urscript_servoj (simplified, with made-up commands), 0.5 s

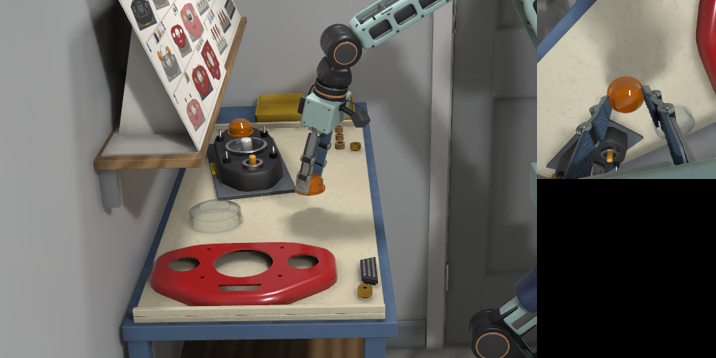R joints -21 22 -10 97 -6 50 37, 573 81 99, 23 -10 -97, 38 92 0, 53. Torso joints 230. Base. Camera 524 1719 809, 7 -91 -40, -100 -6 -5
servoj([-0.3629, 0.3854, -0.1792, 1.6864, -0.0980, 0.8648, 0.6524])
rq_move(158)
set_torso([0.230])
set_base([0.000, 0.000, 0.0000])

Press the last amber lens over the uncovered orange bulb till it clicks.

servoj([-0.1136, 0.5272, -0.1344, 1.3836, 0.0014, 0.9838, 0.2665])
rq_move(177)
